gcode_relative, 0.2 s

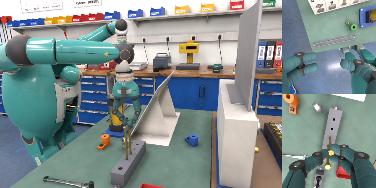R 575 -248 178, 0 0 -100, 97 26 0, 1, tips 0 -9 145, 12 11 146, -12 8 146. L 331 277 306, 0 0 -100, -25 -97 0, 41, tips 0 30 129, 12 -28 130, -12 -28 130. Base. Camera 850 -850 457, -33 91 -26, 94 33 -4

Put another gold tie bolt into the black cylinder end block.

T1 G91 G1 X0.0 Y0.0 Z2.3 A0.0 B0.0 C0.0 S0.0
T1 M100 (thumb) 0.0 -1.0 0.5
T1 M100 (middle) 0.0 1.8 1.0
T2 G91 G1 X0.0 Y0.0 Z0.0 A0.0 B0.0 C0.0 S41.3
